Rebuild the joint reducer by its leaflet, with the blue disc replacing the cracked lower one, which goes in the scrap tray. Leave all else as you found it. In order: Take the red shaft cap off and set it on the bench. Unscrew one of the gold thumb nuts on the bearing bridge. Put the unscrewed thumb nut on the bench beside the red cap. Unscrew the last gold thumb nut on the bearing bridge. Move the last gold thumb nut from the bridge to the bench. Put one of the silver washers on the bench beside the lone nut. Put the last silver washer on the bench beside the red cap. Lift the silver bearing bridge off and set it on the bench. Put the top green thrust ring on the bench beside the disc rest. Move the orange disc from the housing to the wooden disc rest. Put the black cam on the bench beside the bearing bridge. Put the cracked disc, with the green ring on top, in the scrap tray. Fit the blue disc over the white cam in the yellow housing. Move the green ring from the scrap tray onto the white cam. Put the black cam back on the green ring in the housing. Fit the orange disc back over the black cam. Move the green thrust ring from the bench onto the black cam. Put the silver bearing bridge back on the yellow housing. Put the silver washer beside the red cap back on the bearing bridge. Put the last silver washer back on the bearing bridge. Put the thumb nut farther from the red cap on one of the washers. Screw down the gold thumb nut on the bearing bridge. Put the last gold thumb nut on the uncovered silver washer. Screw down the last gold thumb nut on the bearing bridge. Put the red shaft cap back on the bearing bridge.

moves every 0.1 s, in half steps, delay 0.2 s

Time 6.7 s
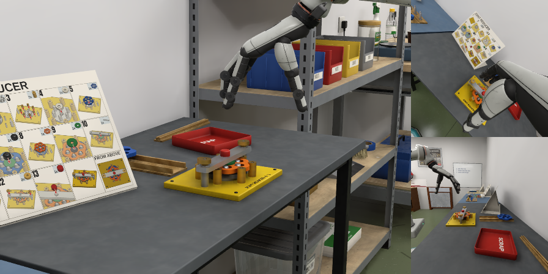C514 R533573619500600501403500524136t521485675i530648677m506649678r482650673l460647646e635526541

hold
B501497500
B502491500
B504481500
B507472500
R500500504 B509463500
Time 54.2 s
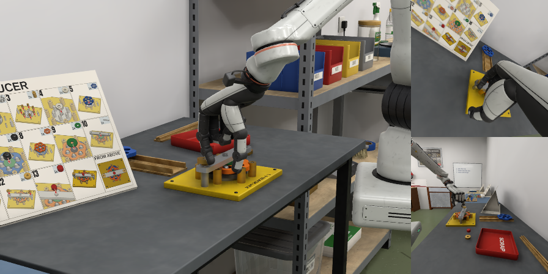C514 R510605617500600500434500575040t522519676i524599677m509561606r486557593l470555584e613494647

R473500514i499509500
R481500491i501496500
R492498475i501492500
R487498465
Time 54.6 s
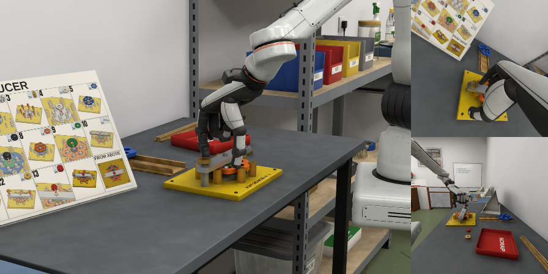C514 R508605625500600500434501575052t521519676i520623678m509561606r486557593l470555584e614494649

R479498459i501495500
R482498451i503490500
R498498450i503485501
R519498462i501484500
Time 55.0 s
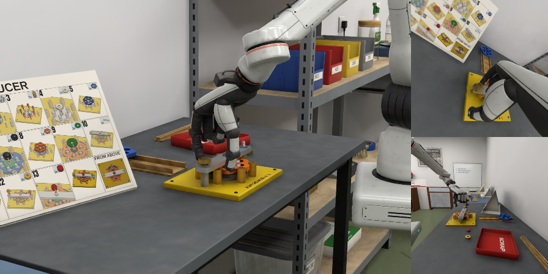C514 R505605619500600501435500576054t521518676i519626677m509561606r486557593l470555584e609495645

R531498484i500493500
R523498508i499502500
R512498529i499504500
R513498539
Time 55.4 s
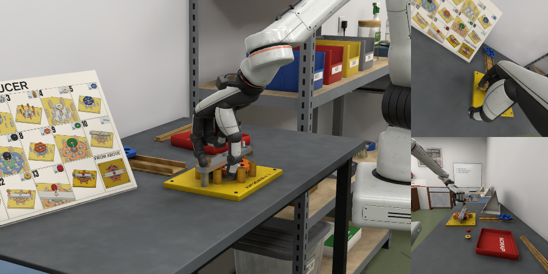C514 R507605611500600501435499576046t521518676i522610678m509561606r486557593l470555584e608495643

R523500546i499507500
R520500553i498513501
R504500554i497518501
R481498540i498519501
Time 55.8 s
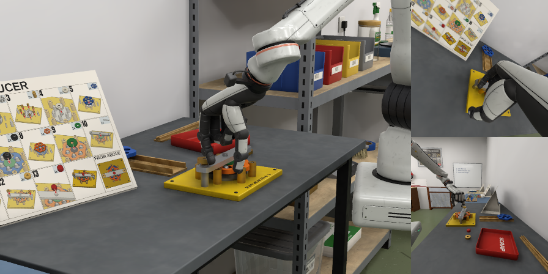C514 R510605617500600500434500575042t522519676i523602677m509561606r486557593l470555584e613494647

R471500518
R479500493i501497500
R492498477i501494500
R487498465
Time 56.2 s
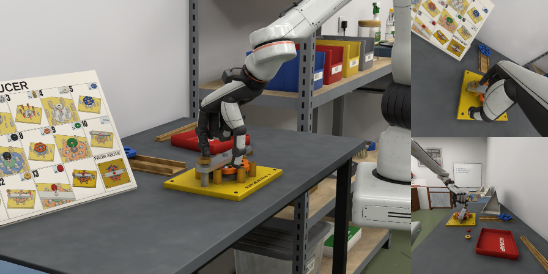C514 R508605625500600500434501575051t522519676i520621678m509561606r486557593l470555584e614493649

R479498459i501495500
R482498449i502490500
R498498448i502485500
R519500464i501484500
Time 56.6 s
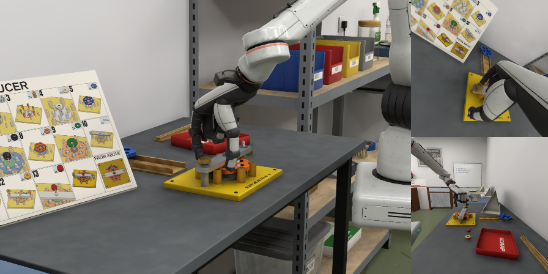C514 R505605619500600501435500576054t521518676i520626677m509561606r486557593l470555584e609495645

R531498486i501494500
R523498510i500502500
R512498527i499504500
R515498539i499504500
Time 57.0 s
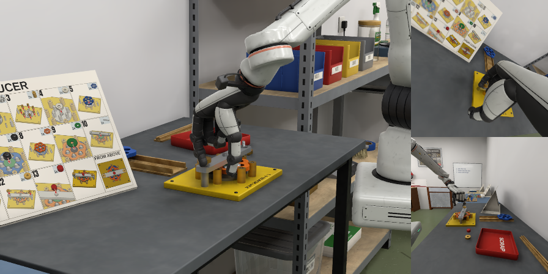C514 R507605611500600501434499576046t521518676i522610678m509561606r486557593l470555584e608495643

R523498546
R518500553i498512501
R504500554i497517501
R483500539i498521502
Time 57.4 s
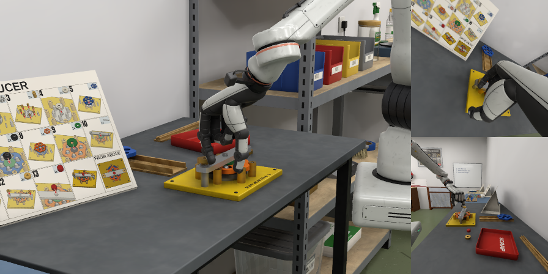C514 R510604617500600500434500575042t522519676i523602677m509561606r486557593l470555584e613494647

R471500518
R479500493i501498500
R490498477i501494500
R487498465i501494500
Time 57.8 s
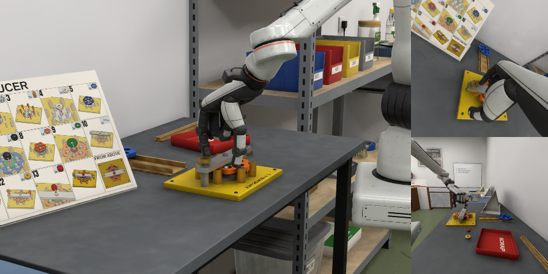C514 R508605625500600500434501575052t521519676i520621678m509561606r486557593l470555584e614493649

R479498459
R484498451i502489500
R500498450i502485500
R519498462i501484499
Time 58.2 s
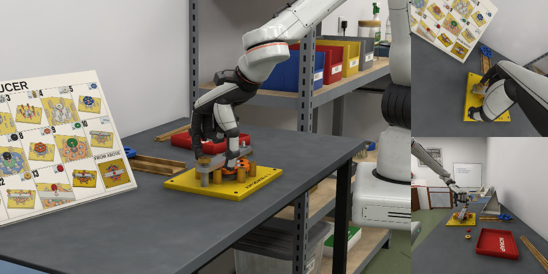C514 R504605619500600501435500576054t521518676i520626678m509561606r486557593l470555584e609495645

R529498486
R523498510i500502500
R512500529i499505501
R515498539
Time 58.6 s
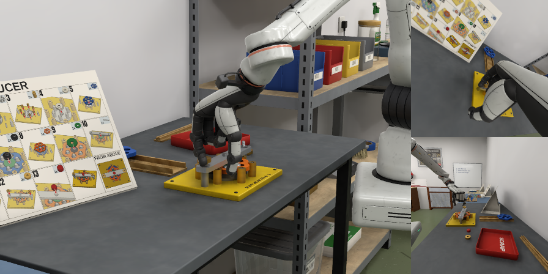C514 R507605611500600501434499576046t521518676i522609677m509561606r486557593l470555584e608495643

R523500544i498507500
R520500553i498513500
R504500554i497518501
R481500542i498520501
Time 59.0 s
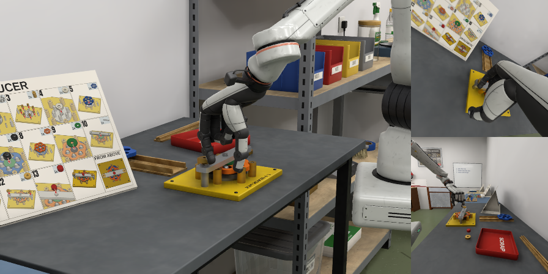C514 R510604617500600500434500575042t522519676i523602677m509561606r486557593l470555584e613494647

R472500522
R480500507i501498500
Ri501494500
hold
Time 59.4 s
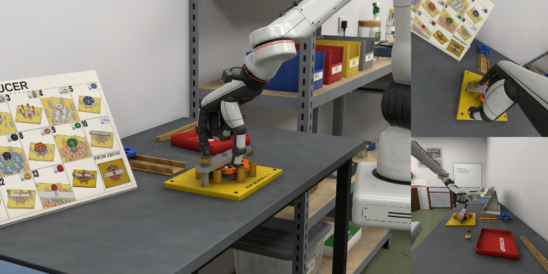C514 R508605625500600500434501575051t522519676i520621678m509561606r486557593l470555584e614493649

hold
hold
hold
hold
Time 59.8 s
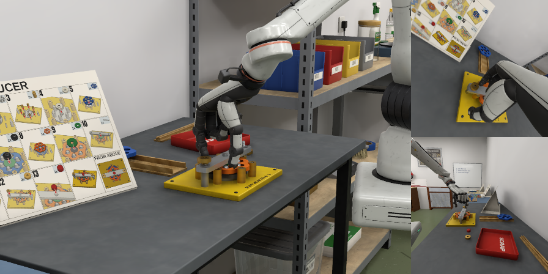C514 R507605626500600500434500576049t521518676i521615678m509561606r486557593l470555584e613494649

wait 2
R501498488
R498498472
R487498461
R479498457i502495500
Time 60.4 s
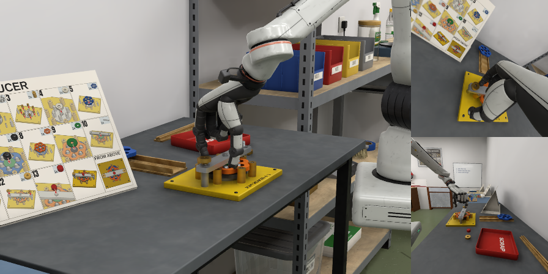C514 R507604624500600500435500576049t521518676i521616678m509561606r486557593l470555584e613494649

R484500451i503489501
R498500450i502484501
R519500464i501483500
R529498484i500493500
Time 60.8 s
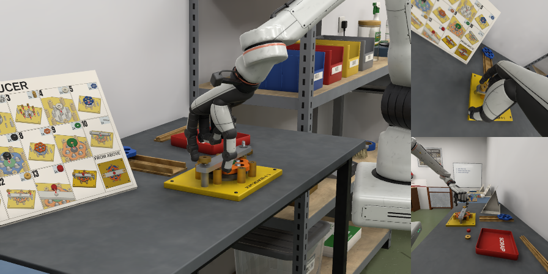C514 R503604615500600501435500576052t521518676i522621678m509561606r486557593l470555584e608495644

R523498510i499502500
R510498529i499505500
R515498539
R523498544i499507500
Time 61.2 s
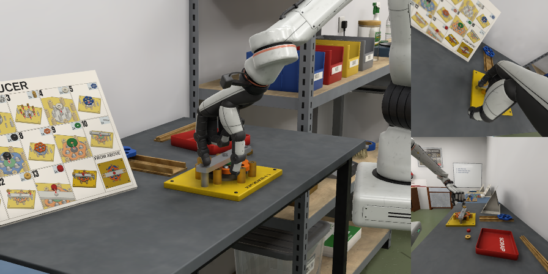C514 R508605613500600500434500576046t522518676i522611678m509561606r486557593l470555584e609495644

R520500553i498512501
R504500554i497517501
R483500541i498520501
R471500518i499511500
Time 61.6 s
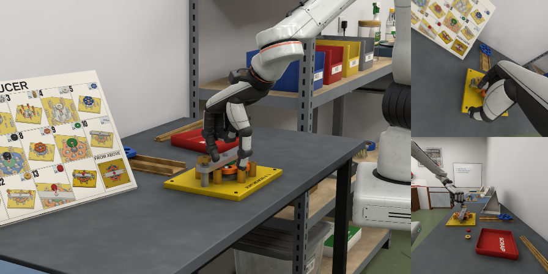C514 R512604621500600500434500575043t522518676i522605677m509561606r486557593l470555584e615493649

R477500494i501498500
R490498477i501494500
R487498465
R479498459i501494500
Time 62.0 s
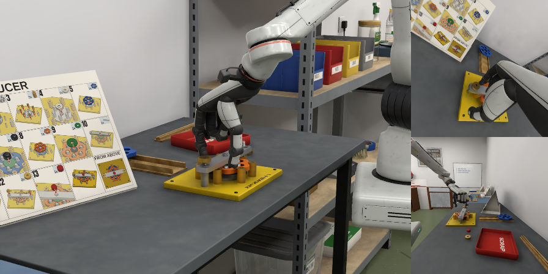C514 R507604623501600500434501576050t521518676i521619678m509561606r486557593l470555584e613494649

R482498449i502489500
R498498448i502485500
R521500464i501484500
R531498486i501494500
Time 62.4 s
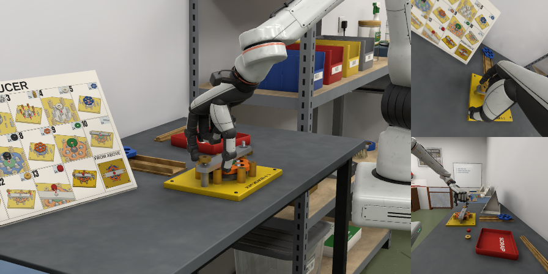C514 R503604615500600501435500576051t521518676i521620678m509561606r486557593l470555584e607495644

R523498508i500502500
R512498527i499505500
R515498539
R523498546
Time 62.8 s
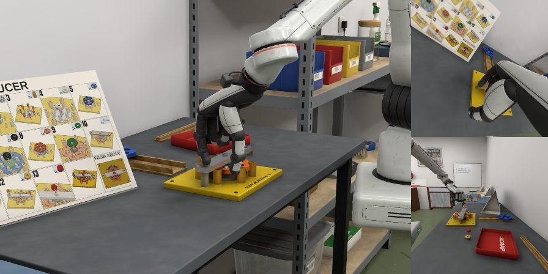C514 R508604612500600500434499575047t522518676i522611678m509561606r486557593l470555584e609495644

R520500553i498512501
R504500554i498517501
R483500541i498520501
R471502520i499510500
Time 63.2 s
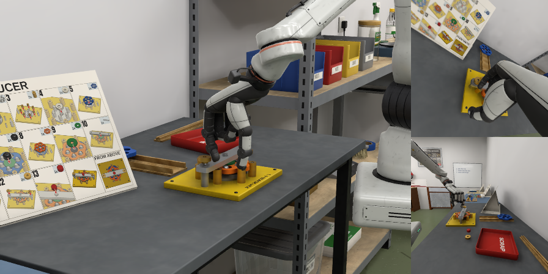C514 R512604621500600500434500575044t522518676i522605677m509561606r486557593l470555584e615493649

R479500493i500498500
R490498475i501494500
R487498463
R479500459i501494500
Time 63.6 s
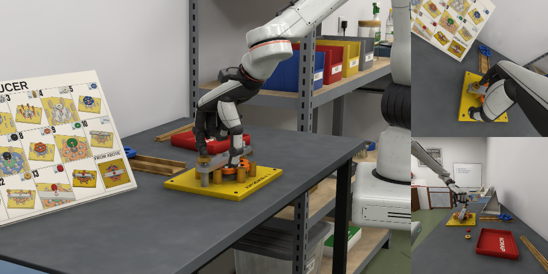C514 R507604623501600500434501576050t521518676i521618678m509561606r486557593l470555584e613494649

R485500453i502489500
R503500454i501486500
R522498466i500489500
R529498486i500497500
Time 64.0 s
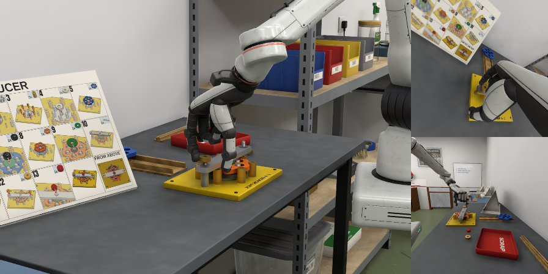C514 R503604614500600501434500575049t521518676i522616678m509561606r486557593l470555584e607495644

R523498508i500502500
R510498527i500504500
R513498539
R523500546i499506500
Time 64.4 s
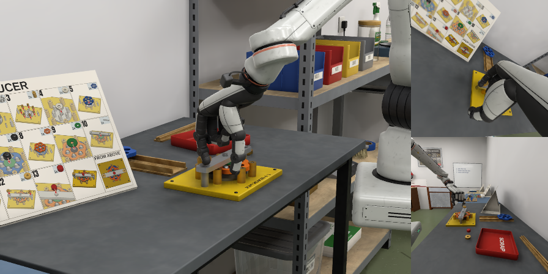C514 R508604612500600500434499575047t522518676i522612678m509561606r486557593l470555584e609495644

R520500551500502500500i498512501
R504502552i497517501
R481500538i499517501
R474500522i500505500
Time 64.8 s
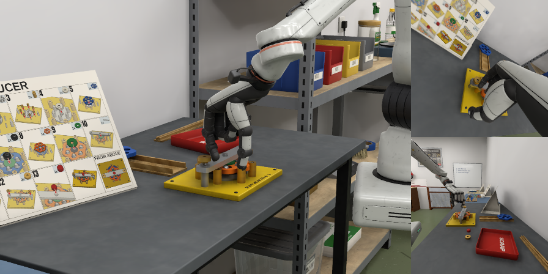C514 R512604622500600500435500576046t521518676i521610678m509561606r486557593l470555584e615493649

R480498507i501497500
Ri501495500
R500498502i500496500
Ri500498500
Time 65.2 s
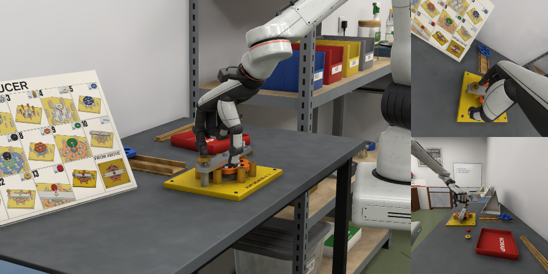C514 R507604625501600500435500576050t521518676i521618678m509561606r486557593l470555584e614494649

Rt500502500i500497500
R500498502t500505495i500492490
R496498502t501510486i501488481
R490498505t501509483i502490481
R486500507t500502492i502492490
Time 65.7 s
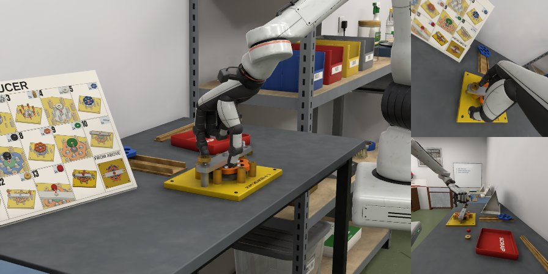C514 R507604626500600500435500576043t521521675i521610675m509561606r486557593l470555584e613494649

R484500507t501504492i501497497
R482500507t501506494i499500502
R482498507t501509494i499503504m500500499l500500499
R486502507t500499498i500498499m500501500l500500501
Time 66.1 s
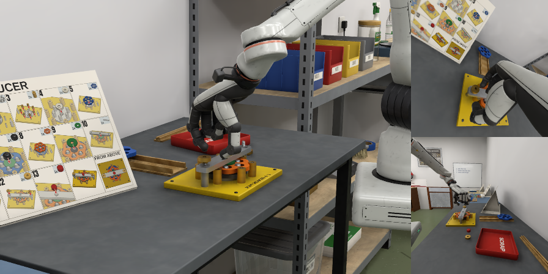C514 R504604626500600500435500576028t523530660i524598657m509561606r486557593l470555584e611494648

R490508505t501500500i500498497l500500501
R494512504t500501501
R498516504t500501500i500498499
R500520502t500503499i501495499m500500498r500500499l500500498
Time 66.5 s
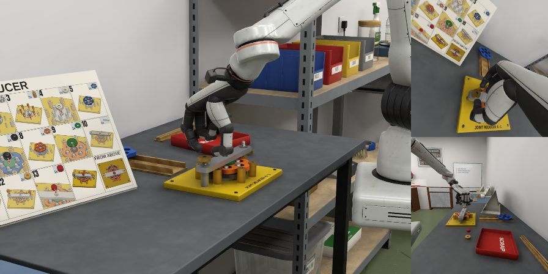C514 R501605627500600500435500576024t524534654i524597657m509562606r486557593l470555585e609494647

R502516502t500501500i500499500m499500500r500500501l500500499
R502510502r500500501
R502504502m500500501l501500501
hold
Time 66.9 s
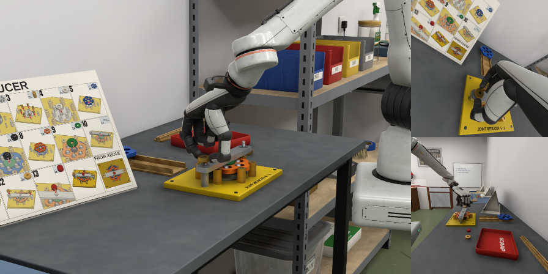C514 R500609628500600500435500576020t524537654i524594656m509562605r486557593l469556584e607495646

hold
hold
Rt501505500i501495500
hold
Ri500495500
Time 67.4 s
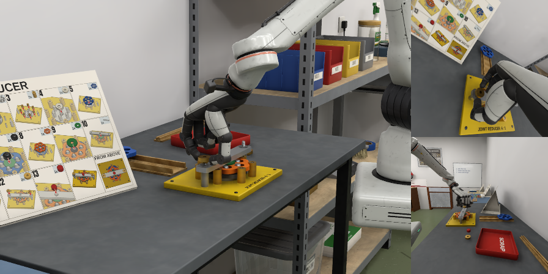C514 R500610628500600500435500576020t524537655i524596656m509562605r486557594l470555585e607495646

Rt500502500i500495500
Ri499500500
Rt500499499i501498499r500500499
Rt500505497i501492496m500500496r500500496l500500497
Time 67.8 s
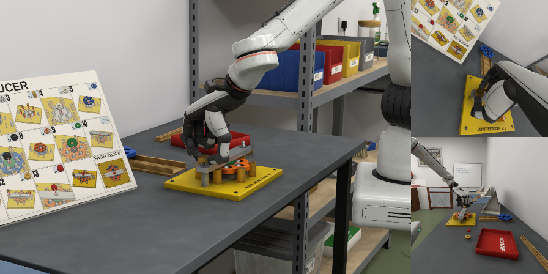C514 R500610628500600500435500576013t524542655i524591657m509562605r486557594l470555585e607495646

Rt501511495i502487494l501500496
Rt501512495i502487494m500500495r500500496l501501496
Rt501513496i502486495m500500495r500500496l501501496
Rr500500496
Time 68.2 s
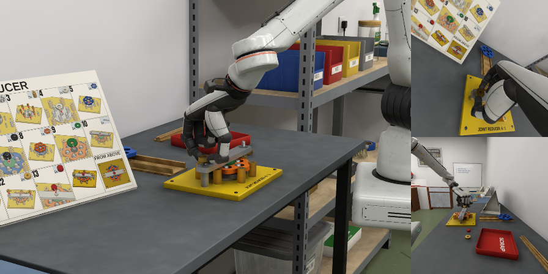C514 R500610628500600500435500576011t525544653i525589655m509562602r486557591l470556581e606495646

Rm500500496r500501496l500501497
Ri503486494m500500496r500501496l500501497
R502496502m500500496r500501496l500501497
R502492502m500500496r499501496l500501497
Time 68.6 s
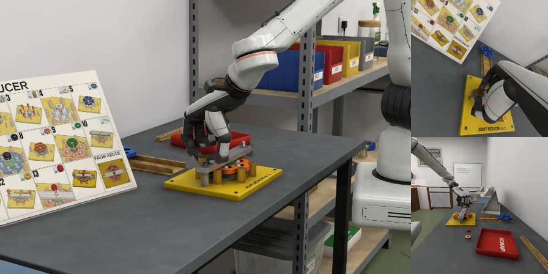C514 R500610628500600500435500576010t525544654i525589656m509562596r486558585l470557577e606495646

R502490500m500501496l500501497
R502488500r499502498l500501498
hold
R502494502
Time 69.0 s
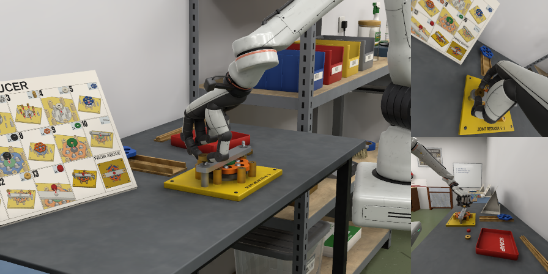C514 R500609628500600500435500576011t524544654i526588656m509563590r486558581l469559573e607495646

Rm500501499r500502499
hold
hold
R502492500t501510496i501488495
